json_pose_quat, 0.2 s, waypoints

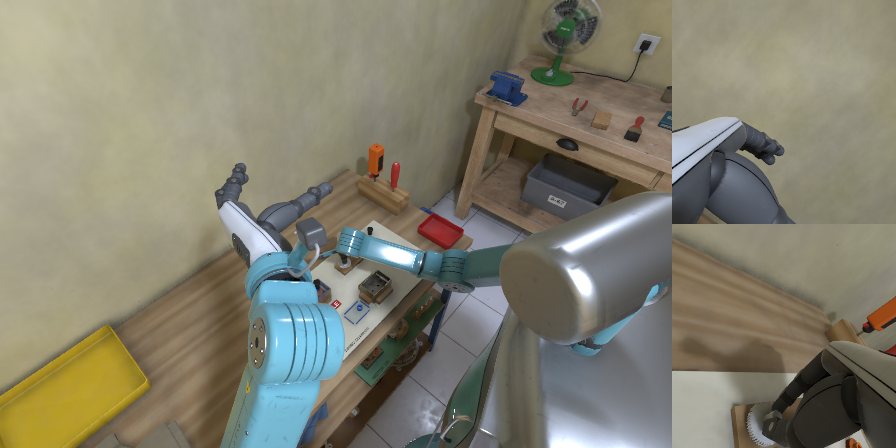R 567 -322 61, 0 0 -100, 49 -87 0, 0, tips 15 36 124, 16 58 125, 7 44 68. L 449 62 705, 16 -98 -8, -99 -17 2, 96, tips 15 12 123, 21 -106 124, 4 -106 125. Base. Camera 198 357 1021, 35 -60 -72, -88 -48 -3
{"right": {"position": [0.567, -0.322, 0.061], "rotation": [0.001, 0.967, 0.255, 0.001], "gripper": 0.000, "thumb": [0.015, 0.036, 0.124], "index": [0.016, 0.058, 0.125], "middle": [0.007, 0.044, 0.068]}, "left": {"position": [0.449, 0.062, 0.705], "rotation": [0.444, 0.565, -0.469, 0.513], "gripper": 0.096, "thumb": [0.015, 0.012, 0.123], "index": [0.021, -0.106, 0.124], "middle": [0.004, -0.106, 0.125]}, "base": [0.000, 0.000, 0.000]}

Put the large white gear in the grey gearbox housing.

{"right": {"position": [0.548, -0.314, 0.088], "gripper": 0.001, "thumb": [0.016, 0.044, 0.122], "index": [0.017, 0.051, 0.123], "middle": [0.006, 0.044, 0.066]}}
